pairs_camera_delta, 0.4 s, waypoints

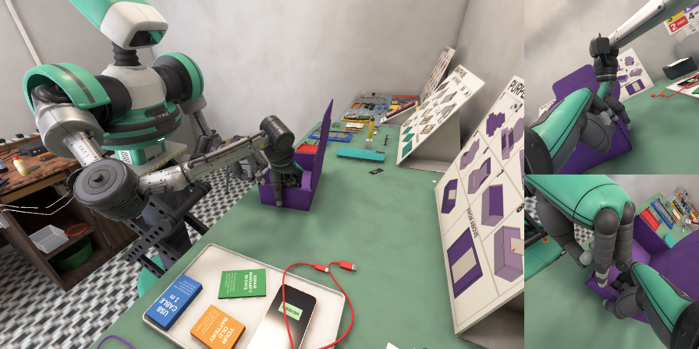R 50 70 642, 1 96 30, 31 -28 91, 3, tips 14 32 124, 16 55 124, 7 44 68, -10 42 61, -21 41 55. L -2 18 632, 63 78 -7, -61 54 59, 0, tips 21 -44 81, 18 -52 126, 6 -43 75, -10 -40 67, -22 -38 60. Base. Camera 395, -8 -87 -49

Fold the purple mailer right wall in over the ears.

R: position x=+1 y=-3 z=-3 rotation rx=+0.3 ry=+0.1 rz=+0.0 grip=+9 thumb thumb_x=+1 thumb_y=-5 thumb_z=+0 index index_x=-1 index_y=+13 index_z=+2 middle middle_x=+0 middle_y=-1 middle_z=+4 ring ring_x=+0 ring_y=+0 ring_z=+2 little little_x=+1 little_y=-2 little_z=+3 | L: position x=+4 y=+15 z=+7 rotation rx=+1.3 ry=-0.7 rz=+0.9 thumb thumb_x=+1 thumb_y=+0 thumb_z=+0 index index_x=+2 index_y=+19 index_z=-8 middle middle_x=+0 middle_y=+0 middle_z=+0 ring ring_x=+0 ring_y=+0 ring_z=+0 little little_x=+0 little_y=+0 little_z=+0 | base forward=+0 left=+0 turn_left=+0.0
